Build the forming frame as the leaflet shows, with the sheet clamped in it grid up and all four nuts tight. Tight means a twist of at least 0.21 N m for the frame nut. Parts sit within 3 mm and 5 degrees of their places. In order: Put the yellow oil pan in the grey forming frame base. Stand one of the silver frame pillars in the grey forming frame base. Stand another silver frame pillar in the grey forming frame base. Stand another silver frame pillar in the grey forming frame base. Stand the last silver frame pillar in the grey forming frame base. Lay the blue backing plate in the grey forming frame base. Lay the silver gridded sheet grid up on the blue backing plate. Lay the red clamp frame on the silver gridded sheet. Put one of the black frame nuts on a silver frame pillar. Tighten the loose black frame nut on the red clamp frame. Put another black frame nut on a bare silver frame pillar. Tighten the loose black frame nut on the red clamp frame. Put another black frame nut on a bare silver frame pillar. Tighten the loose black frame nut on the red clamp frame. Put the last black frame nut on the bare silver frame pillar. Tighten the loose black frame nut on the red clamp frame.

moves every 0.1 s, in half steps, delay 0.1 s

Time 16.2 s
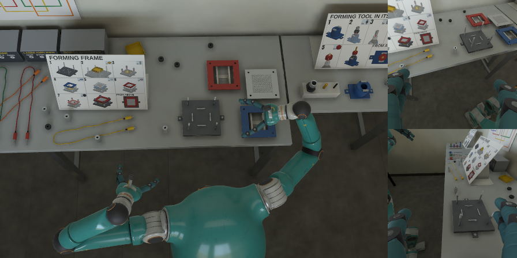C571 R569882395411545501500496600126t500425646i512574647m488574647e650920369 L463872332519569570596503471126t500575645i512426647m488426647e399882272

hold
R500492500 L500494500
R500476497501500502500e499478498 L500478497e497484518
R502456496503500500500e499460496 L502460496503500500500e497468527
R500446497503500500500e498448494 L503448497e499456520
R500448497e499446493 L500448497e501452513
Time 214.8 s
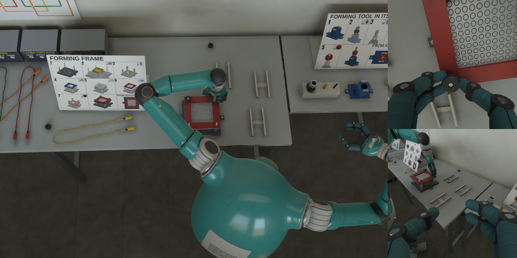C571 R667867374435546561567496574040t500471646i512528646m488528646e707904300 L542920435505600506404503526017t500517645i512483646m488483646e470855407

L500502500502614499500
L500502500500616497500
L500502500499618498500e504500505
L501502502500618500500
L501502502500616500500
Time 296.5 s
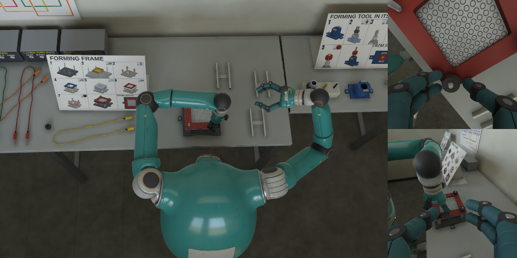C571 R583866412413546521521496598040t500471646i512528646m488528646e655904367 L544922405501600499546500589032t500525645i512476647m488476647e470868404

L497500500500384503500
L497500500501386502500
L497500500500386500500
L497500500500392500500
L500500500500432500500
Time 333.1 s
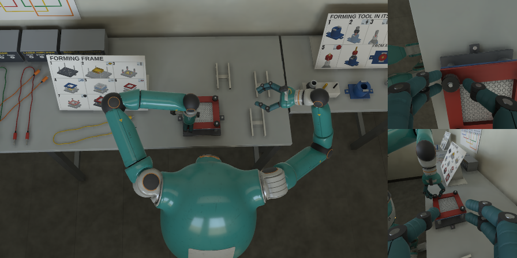C571 R583867412413546520521497598040t500471646i512528646m488528646e655904367 L512921403500600500501500600032t500525645i512475647m488476647e440850394

L497500500501382502500e503478495
L499500498501384502500
L500498497500384500500
L500500497500392500500
L499500498500432500500
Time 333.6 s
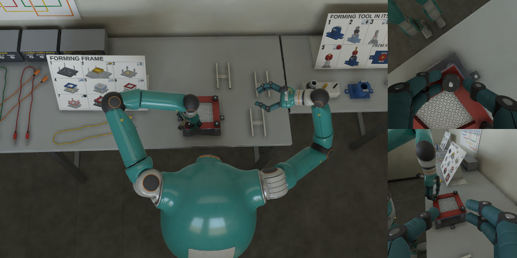C571 R584867412413546521521496598040t500471646i512528646m488528646e655904367 L512921403500600501411500546032t500525645i512475647m488476647e440846393

hold
hold
hold
Lt500492500i500510499m500509500
L500500500500502500500t500499500i500503499m500502500
L500500500500504500500t500494498i500506498m500505498
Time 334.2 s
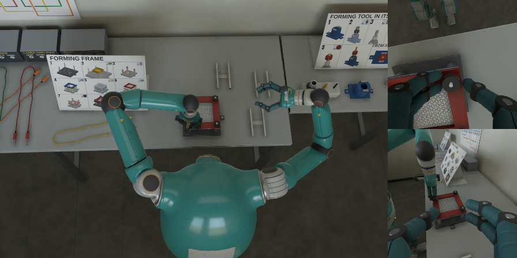C571 R583866412413546521521496598040t500471646i512528646m488528646e655904367 L512921403501600501402500518029t500523645i512477647m488477647e440845393

L500500500500504500500t500496500i500501500m500506500
L500500500500506500500t500496500i500499500m500505500
L500500500500518500500t500499500i500502500m500501500
L500500503500558500500t500494497i500507498m500505497
L500500503500596500500i500506498e500510503
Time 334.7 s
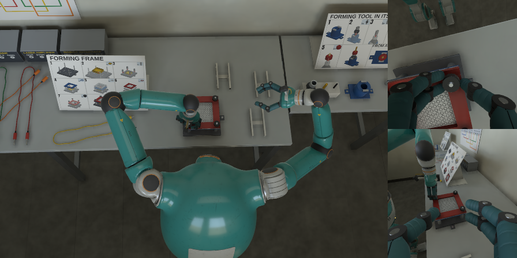C571 R583866412413546521521496598040t500471646i512528646m488528646e655904367 L512921403501600501403500526022t500520645i512480646m488481647e440846393

L501500502500614500500t500496498i500504498m500504498
L501500502500618500500t500495499i500505499m500504499
L501500502499620498500t500493498i500506499m500505499e500512503
L501498502499618498500t500492497i500507498m500507498
L503500500502618499500t500491496i500508497m500508497
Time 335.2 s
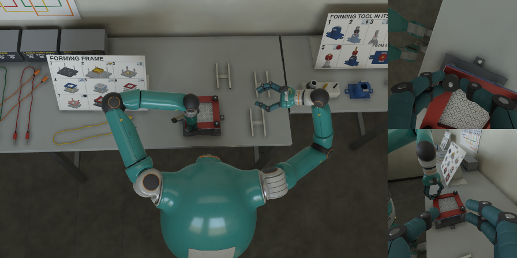C571 R584866412413546521521496598040t500471646i512528646m488528646e655904367 L512921404501600500472500596019t500518644i512481646m488482646e440849394

L503500500502620499500t500490496i500509497m500509497
L503498500500620500500e501508504
L503498500500618500500m500509497
L502498499499618498500
L500498500500618497500e497510500
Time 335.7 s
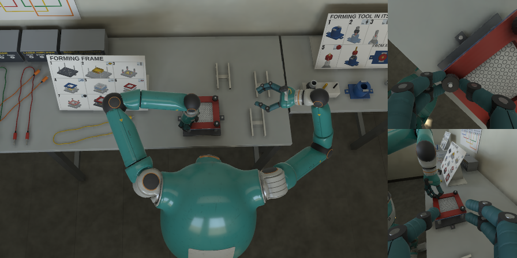C571 R583867412413546520521497598040t500471646i512528646m488528646e655904367 L513921403500600500574500567018t500517644i512482646m488483646e440853395

L500500500500620497500
L502500499502620499500
L500498500500618500500e503510503
L500498500500618500500
L500500500499618498500e498506501
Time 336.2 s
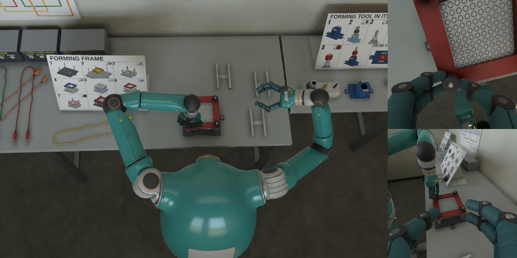C571 R583866412413546521521496598040t500471646i512528646m488528646e655904367 L513921403500600500593500463018t500518644i512482646m488483646e440856396

L500498500500620497500
L500498500502620499500
L498498501500618500500e497508500
L498498501500618500500
L498500501499618498500
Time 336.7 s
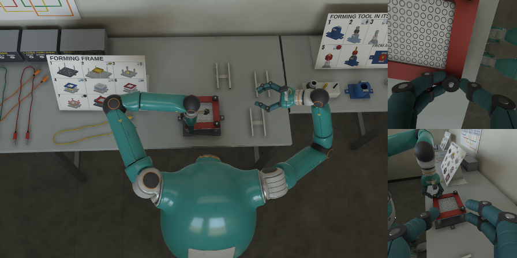C571 R583866412413546521521496598040t500471646i512528646m488528646e655904367 L512921402499600500507500400018t500518644i512483646m488483646e439859396

L498500501499618498500t500487495i500509497m500510497e497506500
L500498503500618500500
L500498503500620500500
L500500503500612500500
L500500503500568500500e500502500
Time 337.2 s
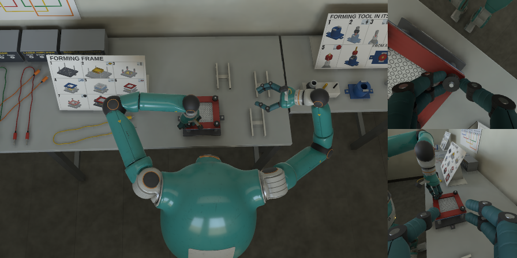C571 R584866412413546521521496598040t500471646i512528646m488528646e655904367 L512921403499600501413500451018t500518644i512483646m488484646e438862396

L500498500500524500500
hold
hold
hold
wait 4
L500498500500496500500t500493498i500505499m500505499
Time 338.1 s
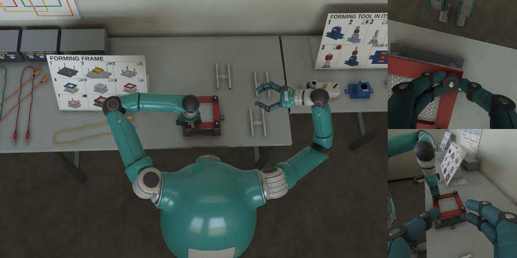C571 R583866412413546521521496598040t500471646i512528646m488528646e655904367 L512921403500600501402500479018t500518644i512483646m488484646e438862396

L500498500500492500500t500501500i500501500m500501500
L500498500500480500500t500501500i500499500m500499500
L500498500500464500500t500503500i500497500m500497500
L499500498500430500500t500503500i500496500m500496500
L500500497500400500500
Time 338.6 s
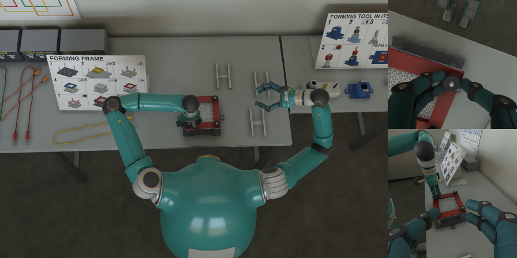C571 R584866412413546521521496598040t500471646i512528646m488528646e655904367 L512921403500600501407500464022t500521645i512481646m488482647e438862396

L503500497500388500500e503486500
L503500497500384500500t500501500i500498500m500497500
L502500499498384501500t500502500
L502500499498384501500
L503500500501384502500i500499500e504486499
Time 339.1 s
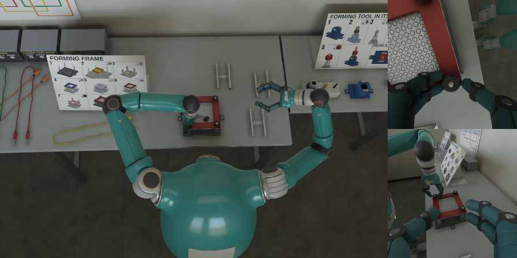C571 R584867412413546520521496598040t500471646i512528646m488528646e655904367 L512921402499600500483500402029t500523645i512477646m488477647e439859396

L503500503501384502500
L503500503500384500500
L500502500500382500500
L501500502501382502500e502486499
L501500502500384500500
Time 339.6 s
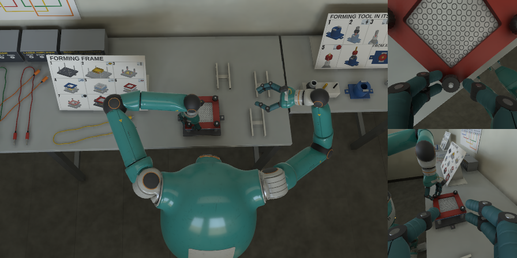C571 R583867412413546520521497598040t500471646i512528646m488528646e655904367 L513921403500600500580500440031t500525645i512476647m488476647e440857396

L501498502500386500500
L498500501500386500500
L500500503501384502500e500484497
L500500503501384502500
L498500501500384500500
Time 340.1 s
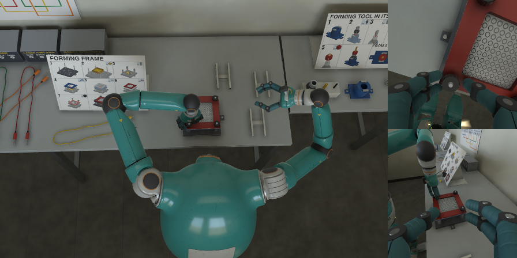C571 R583867412413546520521496598040t500471646i512528646m488528646e655904367 L513921403500600500590500544031t500525645i512476647m488476647e440854395

L498500501500384500500e500488497
L498500501498384501500
L497500500498382501500
L497500500501384502500e499484496
L497500500501384502500
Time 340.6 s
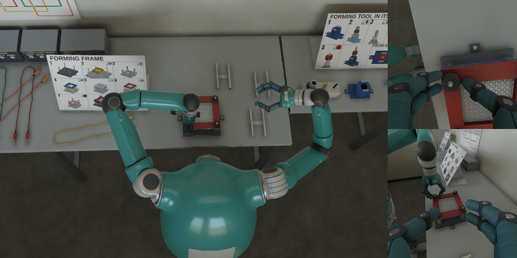C571 R584867412413546521521496598040t500471646i512528646m488528646e655904367 L513921403501600500502500600031t500525645i512476647m488476647e440851394

L497500500500384500500
L499500498500384500500e502484496
L499500498500384500500
L497500497498392501500
L500500497500432500500
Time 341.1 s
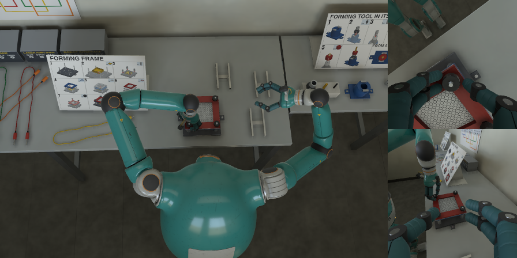C571 R583866412413546520521496598040t500471646i512528646m488528646e655904367 L512921403501600501412500547031t500525645i512476647m488476647e440846393

L500500500500476500500
L500500500
hold
Lt500497501i500504500m500505500
L500500500500502500500t500490501i500511500m500511500
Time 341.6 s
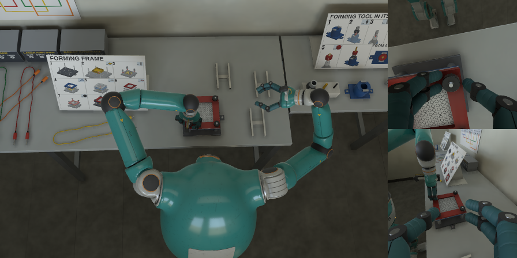C571 R583866412413546521521496598040t500471646i512528646m488528646e655904367 L512921403501600501402500519031t500525645i512476647m488476647e440846393

Lt500497499i500503499m500503499
L500500500500504500500t500498500i500502500m500503500
Lt500495498i500504498m500504498
L500500500500506500500t500489497i500509498m500509498
L500500500500518500500t500484494i500513496m500513496
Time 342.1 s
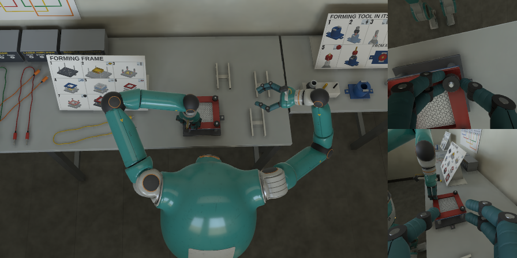C571 R584866412413546521521496598040t500471646i512528646m488528646e655904367 L512921403501600501402500521021t500519645i512481646m488482647e440846393

L500500500500558500500e500502500
L501500502500596500500t500485494
L501500502500614500500
L501500502499618498500
L503500503500618497500e500510503
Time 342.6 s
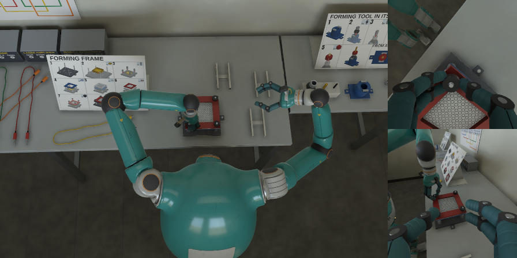C571 R583867412413546520521496598040t500471646i512528646m488528646e655904367 L512921403500600500442500582018t500518645i512483646m488483647e440848394

L503500503502620499500
L503498500502620499500
L503500500500618500500
L503500500500618500500e503510503
L503498500499620498500
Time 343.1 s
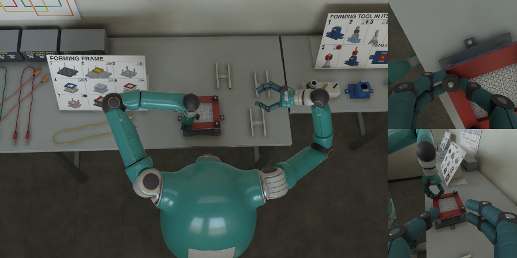C571 R583866412413546521521496598040t500471646i512528646m488528646e655904367 L513921403500600500548500588018t500518645i512483646m488483647e440852395

L502500499499618498500
L502500499502618499500e500508503
L502498499502620499500
L502498499500618500500m500513495
L502500499499618498500e498510501
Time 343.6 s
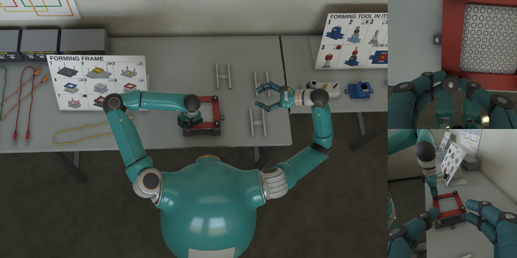C571 R583867412413546521521496598040t500471646i512528646m488528646e655904367 L513921403500600500600500495018t500517645i512483646m488483647e440855396

L499500498499620498500
L499498498500620497500
L499498498499618498500e497508500
L499500498500618500500
L500500500500618500500
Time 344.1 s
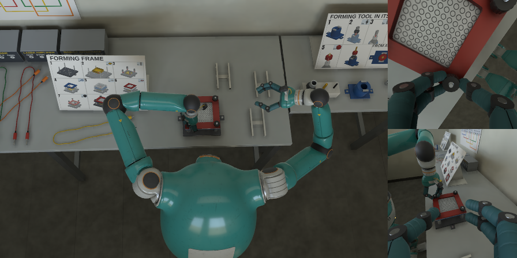C571 R583866412413546521521496598040t500471646i512528646m488528646e655904367 L513921402499600500539500408018t500518645i512483646m488483647e439858396

L498498501499618498500e497508500
L498498501499618498500
L498500501502620499500
L498500501500620500500e497506500
L498498501500618500500
